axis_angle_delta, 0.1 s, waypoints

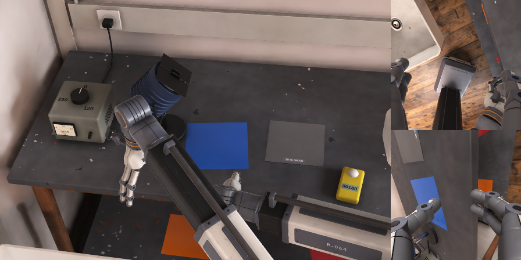R 555 -50 76, 44 -50 -75, -50 55 -67, 42, tips 0 -30 146, 12 29 146, -12 29 146. L 614 189 259, 0 0 -100, 28 -96 0, 126, tips 0 75 145, 12 -74 147, -12 -74 147. Camera -282 581 1453, 59 -36 -73, -57 -82 -6

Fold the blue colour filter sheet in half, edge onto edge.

right position: 4.2 -1.9 1.7; rotation: 0.70 0.66 0.26 13.5; gripper: 4.2; thumb: 0.0 0.0 0.0; index: 0.0 0.0 0.0; middle: 0.0 0.0 0.0
left position: 0.0 0.0 0.0
